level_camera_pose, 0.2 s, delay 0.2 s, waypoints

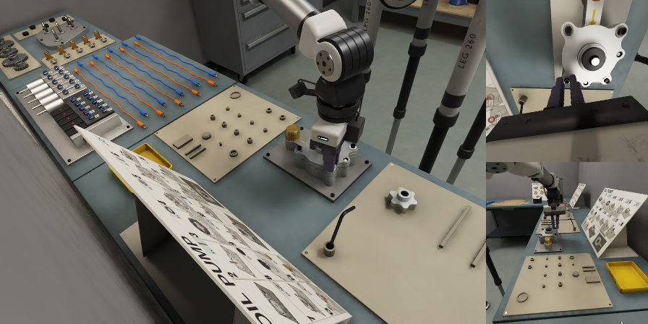R 117 459 434, -1 100 0, 54 0 84, 12. Base. Camera 527, -9 71 70, 99 13 0
R529615358499600500554500584012 B500500500

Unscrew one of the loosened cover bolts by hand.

R529615358499600500554500584007 B499500500
